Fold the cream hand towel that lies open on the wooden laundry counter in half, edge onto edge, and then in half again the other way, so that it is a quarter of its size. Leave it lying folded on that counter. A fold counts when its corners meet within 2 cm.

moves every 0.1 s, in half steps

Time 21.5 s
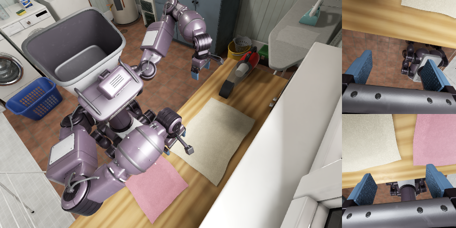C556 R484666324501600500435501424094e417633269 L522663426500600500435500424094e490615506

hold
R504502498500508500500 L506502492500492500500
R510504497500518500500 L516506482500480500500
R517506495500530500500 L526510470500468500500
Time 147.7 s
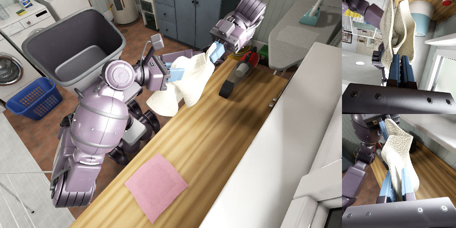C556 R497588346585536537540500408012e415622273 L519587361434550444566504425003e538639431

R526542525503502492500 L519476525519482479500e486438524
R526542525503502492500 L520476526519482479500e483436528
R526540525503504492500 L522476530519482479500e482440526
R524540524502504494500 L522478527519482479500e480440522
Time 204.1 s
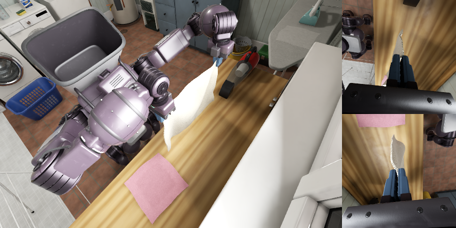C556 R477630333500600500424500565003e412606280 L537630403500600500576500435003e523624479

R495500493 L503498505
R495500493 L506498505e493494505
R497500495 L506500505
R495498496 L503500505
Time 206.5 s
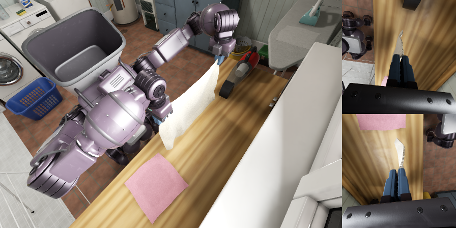C556 R475629331500600500424500565003e409606279 L539630406500600500576500435003e522624481

hold
hold
hold
hold
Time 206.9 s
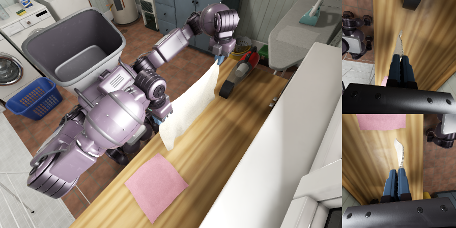C556 R475629331500600500424500565003e409606279 L539630406500600500576500435003e522624481

hold
R495512503 L495512503
R491528508500500497500 L488526509498500499500
R489544511498500496500 L486542512497500498500
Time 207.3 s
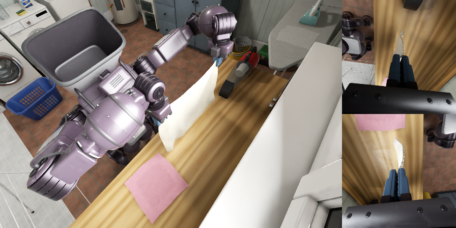C556 R474634332501600499424501565003e409607278 L537634407500600499576499435003e521626483

R489554511497498495500 L488552509497500495500
R501562498495500496500 L504558498495500493500
R518564484495500493500e503524490 L522560482495498493500e504518508
R536560470495500493500e506522489 L538556468495498493500e511512493
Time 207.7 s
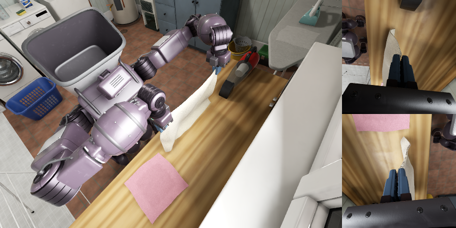C556 R474645331505600496424506565003e409612275 L539645406504600496576494436003e520630487

R545552462495500493500 L545552462493500492500e514508486
R548546459493500492500 L548546459493500492500
R549546457493500492500 L548544459493500492500
R550548456493498492500 L549546457493500492500
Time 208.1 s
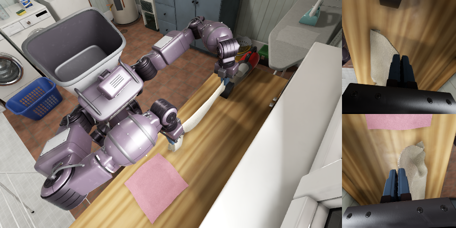C556 R485656322509599492425512565003e412618273 L549655397509599492576488436003e523631482

R551550458493498492500 L549548460493500492500
R549548457493500492500 L547548460493500492500
R548546459496500492500e514522498 L547548460493500492500
R548550459495500493500 L548550459495500493500
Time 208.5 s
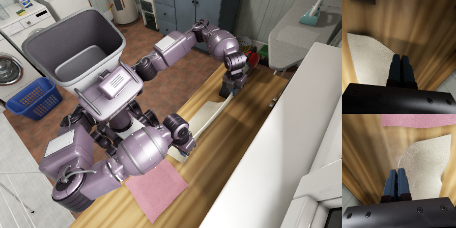C556 R497669312515598488425520564003e416624272 L561667387515598487575481437003e527633476

R547550460495500493500 L547550460495500493500
R544546463495500493500 L543546465495500493500
R539538467497500495500 L536538470494500495500
R527528475497500495500 L527526478495500496500
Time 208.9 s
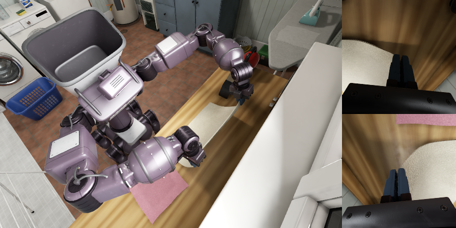C556 R505677305518597485426524563003e420630272 L569676380518597484574476437003e531635469

R517520485 L517518485
R508510493 L509510492
R502502497 L502504497498500499500
hold
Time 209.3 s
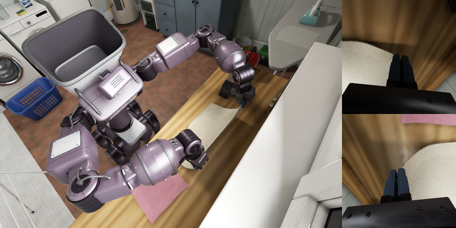C556 R508680303520597484426525563003e421632272 L571679378519597483574475437003e532636467

hold
hold
hold
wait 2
R489488511 L489486511
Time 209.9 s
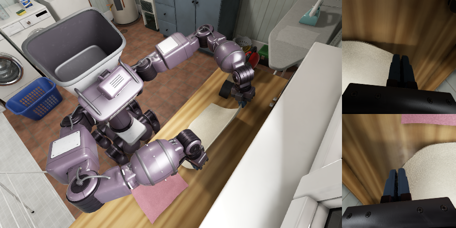C556 R508680303519597484426525563003e421632272 L571678378519597483574475437003e532636467

R476474521502500501500 L477474520502500501500e490484520
R464460530502500504500 L467460530503500502500
R457454535502500504500 L459454536505500504500
R454452543503500505500 L452452541503500505500
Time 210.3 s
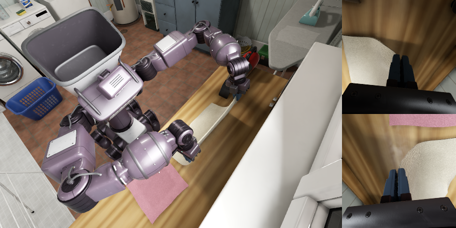C556 R501672309518597485426523563003e417627272 L564671384517597485574477437003e529633473

R449446546505500504500e478462503 L447444545503500505500
R442440548505500504500 L444438548503500505500
R440438550503500505500 L442436548503500505500
R444442548503500505500 L444442548503500505500
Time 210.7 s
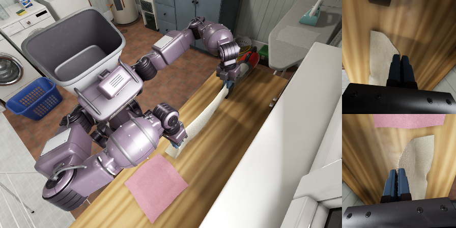C556 R487658321514598488425519564003e412619272 L551657395514598488575482436003e524632482

R446444546503500505500 L446442546505500504500
R446440546 L446436546505500504500
R450434544503500502500e482456516 L447432545
R458438538 L455436538502500504500
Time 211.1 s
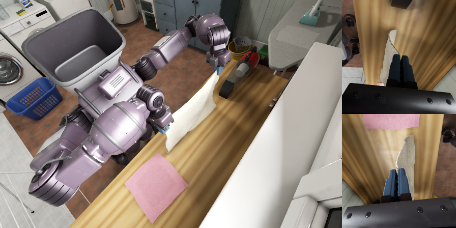C556 R475644330512599490425516564003e408611275 L539643405512599490575484436003e520632488

R464446530 L464444530
R471454523500500503500 L471452523
R477462520 L477460520502500501500
R483474515 L483472515
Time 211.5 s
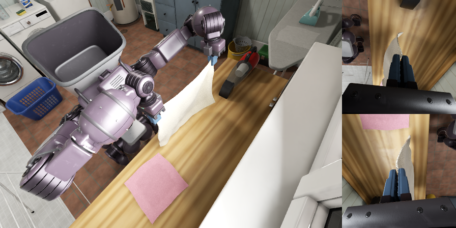C556 R469635336511599490425515564003e406606277 L533633411511599491575486436003e518631490

R490484510502500501500 L491484508
L498492503
R499498502 L499498502
hold
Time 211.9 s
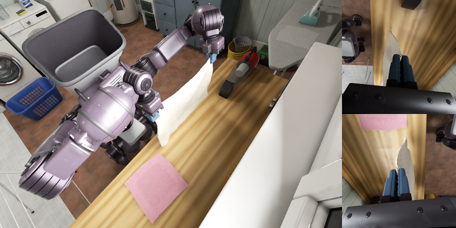C556 R468634337510599491425514564003e406605278 L532632411510599491575486436003e518631490

hold
hold
hold
hold
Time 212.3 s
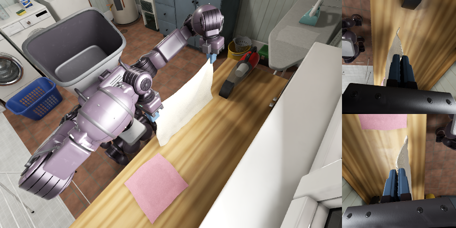C556 R468634336511599491425514564003e406605278 L532632411510599491575486436003e518631490

hold
hold
hold
hold
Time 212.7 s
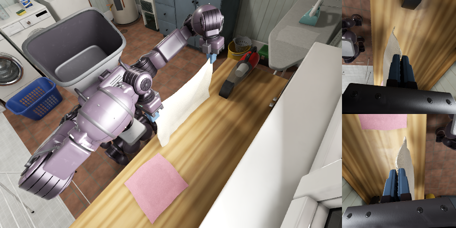C556 R468634336511599491425514564003e406605278 L532632411510599491575486436003e518631490

hold
hold
hold
hold
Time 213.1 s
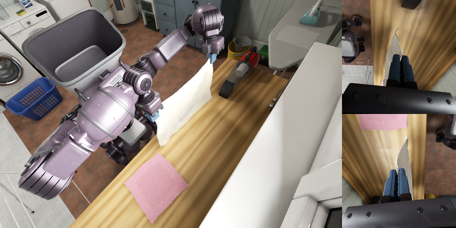C556 R468634336511599491425514564003e406605278 L532632411510599491575486436003e518631490

hold
hold
hold
hold
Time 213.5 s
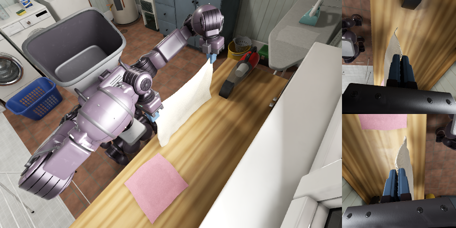C556 R468634336511599491425514564003e406605278 L532632411510599491575486436003e518631490

hold
hold
hold
hold
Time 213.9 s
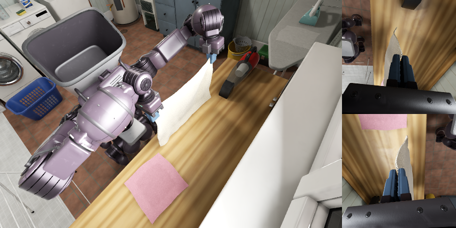C556 R468634336511599491425514564003e406605278 L532632411510599491575486436003e518631490

hold
hold
hold
hold
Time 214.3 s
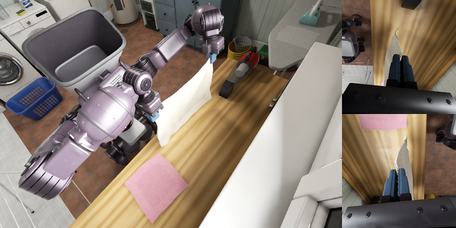C556 R468634336511599491425514564003e406605278 L532632411510599491575486436003e518631490

hold
hold
hold
hold
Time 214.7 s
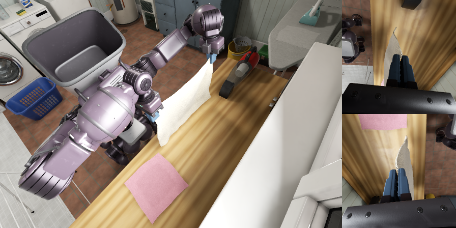C556 R468634336511599491425514564003e406605278 L532632411510599491575486436003e518631490

hold
hold
hold
hold
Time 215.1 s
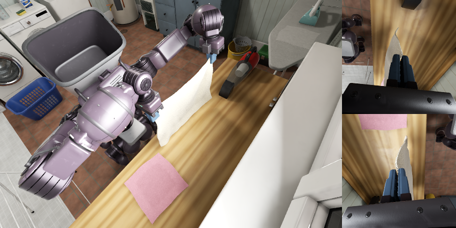C556 R468634336511599491425514564003e406605278 L532632411510599491575486436003e518631490

hold
hold
hold
hold
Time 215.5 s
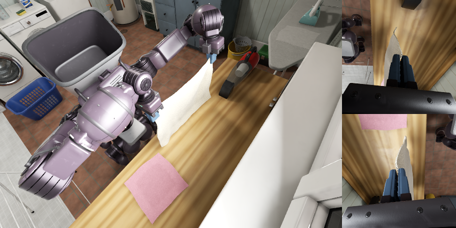C556 R468634336511599491425514564003e406605278 L532632411510599491575486436003e518631490

hold
hold
hold
hold
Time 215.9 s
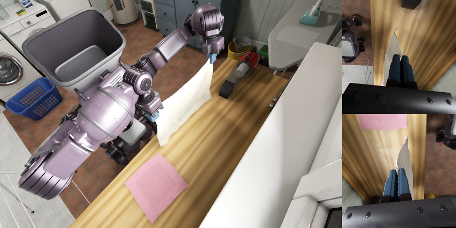C556 R468634336511599491425514564003e406605278 L532632411510599491575486436003e518631490

hold
hold
R507508495 L507508495
R513518490 L513518490
R519526482 L521526483
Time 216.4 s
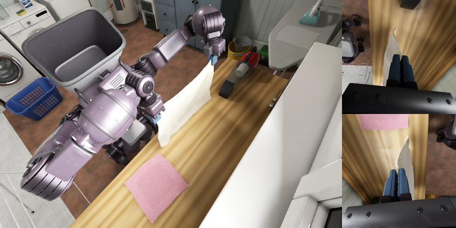C556 R470636335510599491425514564003e406606277 L534635410510599491575486436003e518631490

R526530477 L526530477
R535532469e509520492 L533532470
R544534463500500497500e511520493 L542534462498500499500
R548534459498500496500e512520494 L549536460497500498500
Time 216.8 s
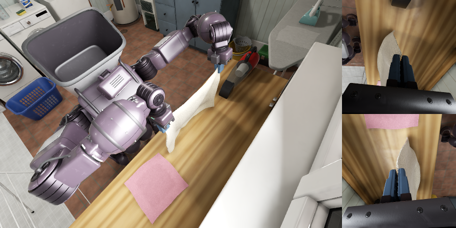C556 R479644328511599491425515564003e409610275 L542642403511599490575486436003e521631486

R549532457497500498500 L549534460498500496500
R548532459497500495500 L547532460497498495500
R548534459497500495500 L548534459497500495500
R547538460497500495500 L547538460497500495500
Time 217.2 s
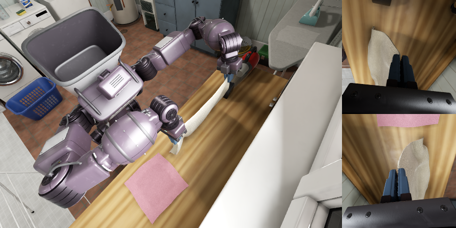C556 R488650320514598489425518564003e412616274 L552648395513598489575482436003e525631480

R545540462497500495500 L544542463497500495500
R541542464497500495500 L543544465495500496500
R541544464497500495500e514520498 L541546464494500495500
R540548465495500496500 L539550467495500493500
